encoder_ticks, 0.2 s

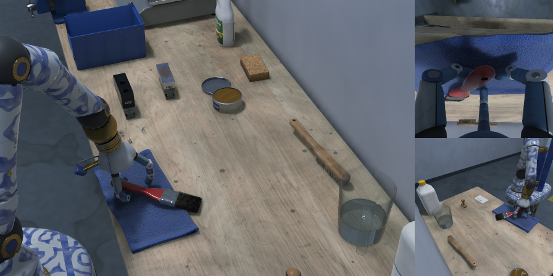R joints -38 16 6 131 -27 26 6, 364 232 24, 24 0 -97, 46 88 11, 47, tips 0 -28 133, 23 15 132, -34 20 147. Torso joints 542. Camera 227 -908 1074, 22 75 -63, 95 -31 -4
1611,2227,2113,3533,1745,2345,2111,47,0,-28,133,23,15,132,-34,20,147,542

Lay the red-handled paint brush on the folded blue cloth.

1710,2250,2182,3475,1882,2424,1949,47,0,-28,132,23,15,132,-35,20,147,542
